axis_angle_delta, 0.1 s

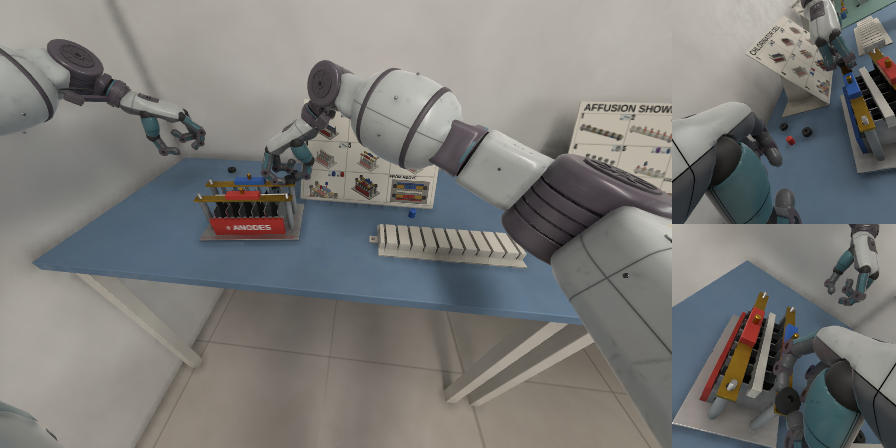R 709 342 110, 0 0 -100, -18 98 0, 4, tips 10 41 133, 39 75 135, 9 55 93. L 689 672 153, 11 -10 -99, -70 70 -14, 18, tips 25 -32 134, 25 -85 135, 9 -55 92. Camera 256 31 420, 71 28 -65, 37 -93 0

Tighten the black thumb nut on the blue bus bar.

right position: 0.0 0.0 -0.1; gripper: 0.0; thumb: 0.8 0.1 -0.1; index: -0.7 -0.1 -0.1; middle: 0.0 0.0 -0.1
left position: 0.0 0.0 0.0; gripper: 1.8; thumb: 0.0 0.0 0.0; index: 0.0 -0.1 0.0; middle: 0.0 0.0 0.0
